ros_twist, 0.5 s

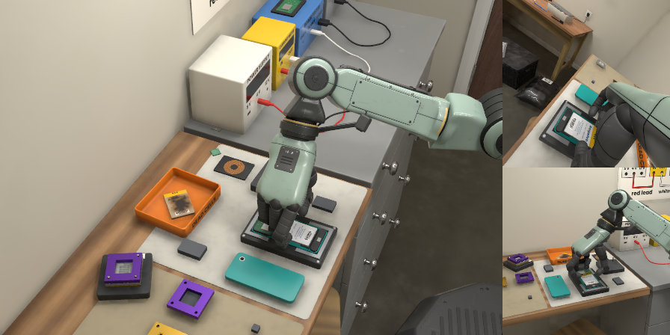R 554 171 28, -5 1 -100, 26 96 -1, 33, tips 21 20 131, 22 90 130, 8 53 89, -13 49 79. Base. Camera 495 897 835, 13 -73 -68, -98 -18 0

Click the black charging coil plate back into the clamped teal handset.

twist: {linear: {x: 0.114, y: -0.127, z: 0.035}, angular: {x: -0.01, y: -0.04, z: 0.00}}
gripper: {position: 0.030}
thumb: {thumb_x: 0.002, thumb_y: 0.007, thumb_z: -0.006}
index: {index_x: 0.000, index_y: 0.000, index_z: 0.000}
middle: {middle_x: 0.000, middle_y: 0.000, middle_z: 0.000}
ring: {ring_x: 0.000, ring_y: 0.000, ring_z: 0.000}
cmd_vel: {linear: {x: 0.000, y: 0.000}, angular: {z: 0.000}}
